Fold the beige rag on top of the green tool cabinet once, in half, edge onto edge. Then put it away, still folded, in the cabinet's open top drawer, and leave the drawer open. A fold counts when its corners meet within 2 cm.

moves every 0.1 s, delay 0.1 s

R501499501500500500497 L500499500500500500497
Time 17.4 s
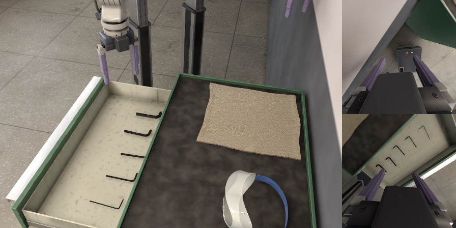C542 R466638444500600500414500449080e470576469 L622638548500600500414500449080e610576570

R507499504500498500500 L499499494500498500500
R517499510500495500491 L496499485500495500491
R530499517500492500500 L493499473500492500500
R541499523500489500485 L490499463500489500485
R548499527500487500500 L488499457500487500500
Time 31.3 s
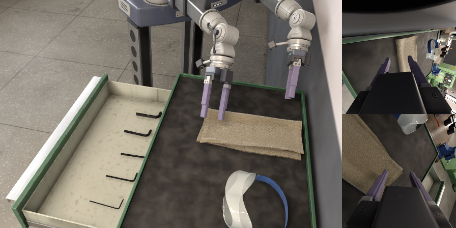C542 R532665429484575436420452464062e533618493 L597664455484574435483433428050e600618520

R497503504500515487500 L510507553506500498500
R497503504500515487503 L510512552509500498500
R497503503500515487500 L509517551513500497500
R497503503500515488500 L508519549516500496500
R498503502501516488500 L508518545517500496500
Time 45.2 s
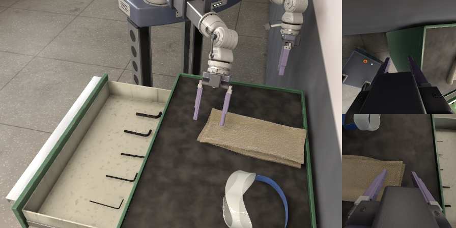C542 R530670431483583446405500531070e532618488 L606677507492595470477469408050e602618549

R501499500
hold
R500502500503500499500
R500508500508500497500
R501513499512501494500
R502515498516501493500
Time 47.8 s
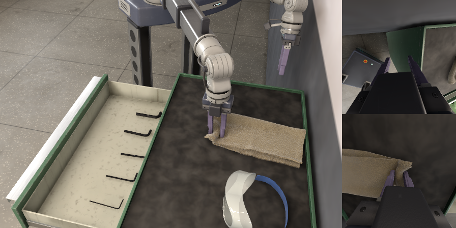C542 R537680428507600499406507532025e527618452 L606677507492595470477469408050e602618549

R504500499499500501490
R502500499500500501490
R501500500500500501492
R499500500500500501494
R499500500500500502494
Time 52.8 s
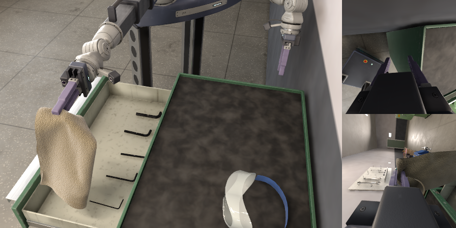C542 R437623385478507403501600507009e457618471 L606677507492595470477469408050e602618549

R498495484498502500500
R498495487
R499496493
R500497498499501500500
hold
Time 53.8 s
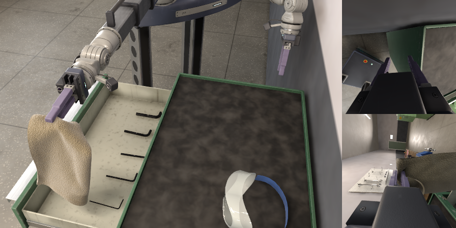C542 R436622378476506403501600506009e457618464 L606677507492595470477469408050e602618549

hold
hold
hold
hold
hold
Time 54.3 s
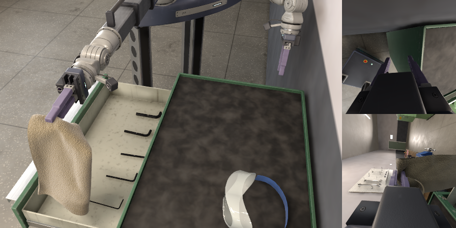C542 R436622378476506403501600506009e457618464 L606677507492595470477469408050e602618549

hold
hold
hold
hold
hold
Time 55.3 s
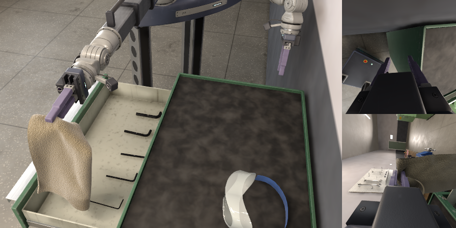C542 R436622378476506403501600506009e457618464 L606677507492595470477469408050e602618549

hold
hold
hold
hold
hold
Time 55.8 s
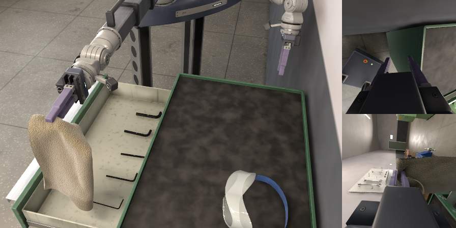C542 R436622378476506403501600506009e457618464 L606677507492595470477469408050e602618549

hold
hold
R501500501 L500502501
R501506501e501508500 L500508501e499508499
R501515501e501517500 L501516501e500517499
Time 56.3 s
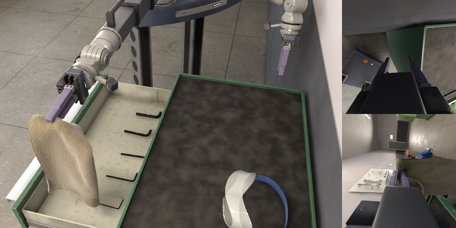C542 R436622379476506403501600505009e457618464 L606678507492595470477469408050e602618549

R500522501e500522500 L501524500e500522497
R500527501e500524500 L501529500e499524496
R500528501e500524499 L500530500500500500500e499524496
R500526501e500524499 L500529501e499524497
R500523501e500524500 L501527501e500524500
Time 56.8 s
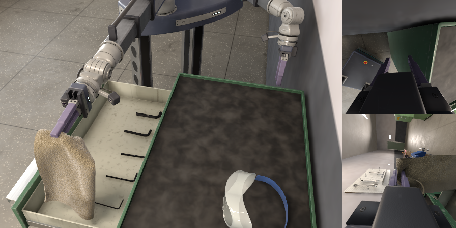C542 R436635379476507403502600507009e457629464 L606690507493596471477470407050e602629548

R500518501e500524500 L501522501e500524503
R500510501e500516500 L501514501e500516503
hold
hold
hold
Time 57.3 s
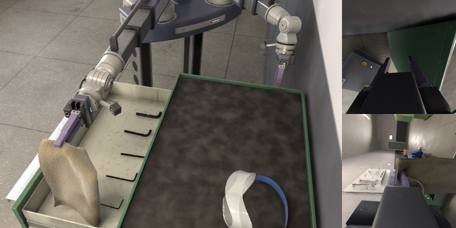C542 R436642379476506403501600505009e457638464 L606697507492595470477469408050e602638549

hold
hold
hold
hold
hold
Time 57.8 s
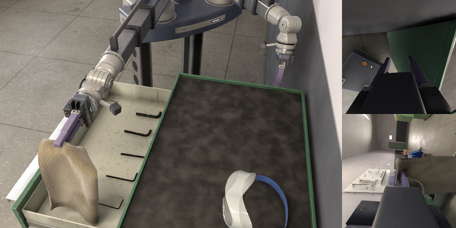C542 R436641379476506403501600506009e457638464 L606697507492595470477469408050e602638549

hold
hold
hold
hold
R502504511502500499500
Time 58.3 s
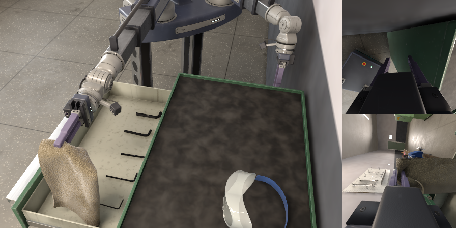C542 R436641379476506403501600506009e457638464 L606697507492595470477469408050e602638549

R504512523506500498500
R507520538510500498500
R509527546513500497500
R510533550515500496500
R509536549517500495500
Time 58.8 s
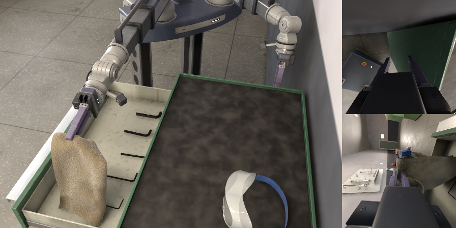C542 R439651394476520405504598520009e459638475 L606697507492595470477469408050e602638549

R509539547519500495500
R509540546520500495500
R509540544520500495500
R508539543520500495500
R508537541520500495500
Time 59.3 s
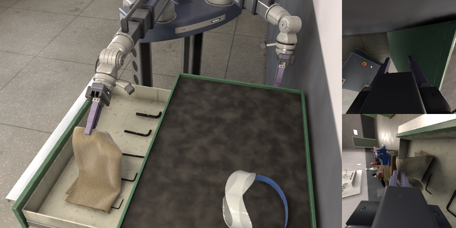C542 R443670417479551416512586549009e462638492 L606697507492595470477469408050e602638549

R508535540520500495500
R507533537520500495500
R507531534520500495500
R506529530520500495500
R505526526521500495500
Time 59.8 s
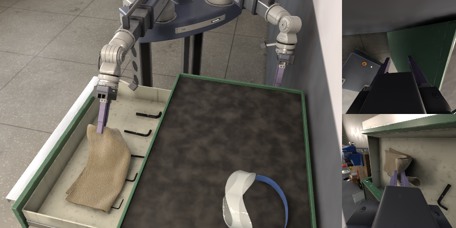C542 R447686436485577438519564575009e463638498 L606697507492595470477469408050e602638549

R503523520521500495500
R502520514520500495500
R502517509520500495500
R502514506520500495500
R502511505521500495500
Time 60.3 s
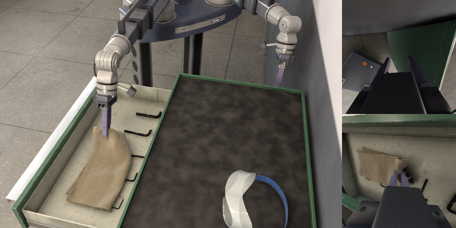C542 R448697443492594468523533591009e460638490 L606697507492595470477469408050e602638549

R501508504521500495500
R501505503520500495500
R501501502520500495500
R501498502520500495500
R500495502519500495500
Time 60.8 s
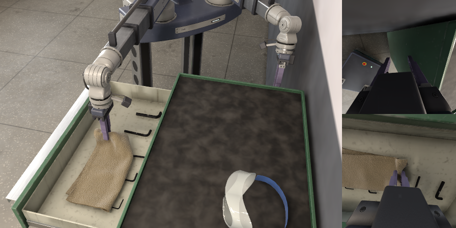C542 R448700445501600502524498597009e455638470 L606697507492595470477469408050e602638549

R500493501516500496500
R501493501513500497510
R501495502508500499500
R501496503504500500527
R501498503501500500500
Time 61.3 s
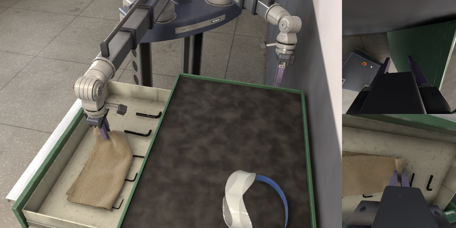C542 R448699445505597523524476594011e451638455 L606697507492595470477469408050e602638549

R501498502500500500538
R501498502
R501498502500500500538
R501498502
R501498502
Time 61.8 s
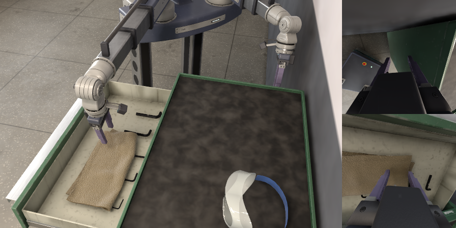C542 R449698446506597524524475594057e452638455 L606697507492595470477469408050e602638549

hold
hold
hold
hold
hold
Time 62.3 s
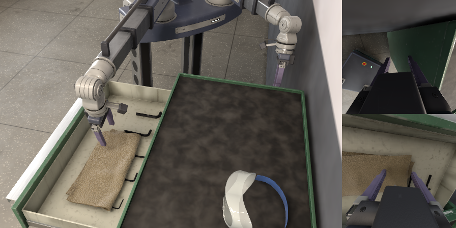C542 R449698447506597524524475594072e452638456 L606697507492595470477469408050e602638549

hold
hold
R500497501 L500497500
R500491501e500492501 L500491500e500492499
R500483501e500484501 L500483501e500484500
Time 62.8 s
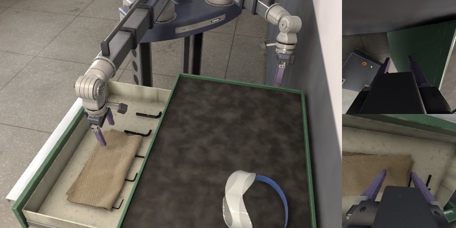C542 R449698447506597524524475594072e452637456 L606697507492595470477469408050e602637549

R501475501e500479499 L501475501e500479502
R501469501e499476497 L501470501e501476503
R501468500e499476496 L501468501e501476503
R500469500e499476498 L500469501e500476502
R500469501e499476499 L500470500e500476501
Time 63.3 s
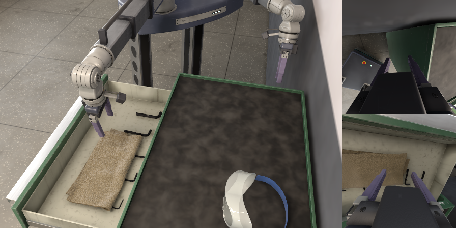C542 R449687446506597525524474594072e451627455 L606685507492595469478468408050e602627550

R500470501e500476500 L500471500e500476499
R501470500e500476500 L501471501e500476500
R501474500e501476502 L501475501e500476498
R501481501e501481503 L501482501e499481497
hold
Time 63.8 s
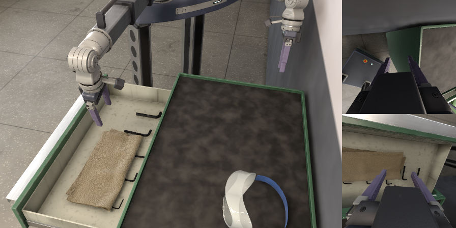C542 R449674446506597524524475594072e451615455 L606673507492595470477469408050e602615550

hold
hold
hold
hold
R497500506496500501492
R493502513492500502479
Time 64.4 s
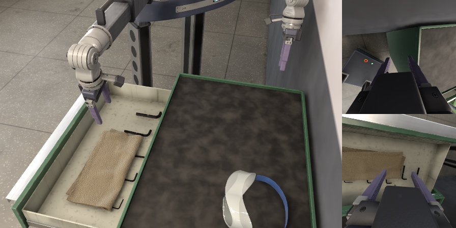C542 R449673447506597524524475594072e452613456 L606672507492595470477469408050e602613549

R489503521488500503500
R487502524486500503475
R488501523486500503500
R491500517489500502500
R495499509494500502500
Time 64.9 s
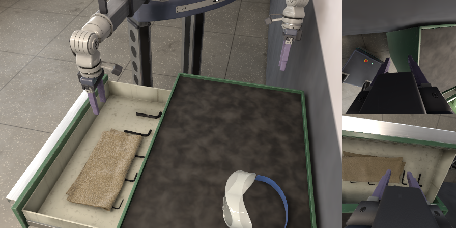C542 R443675456502600505524495597044e450613476 L606672507492595470477469408050e602613549

hold
hold
hold
R501498501
R501500501 L500501500
R501505501e500506501 L500506500e500506500
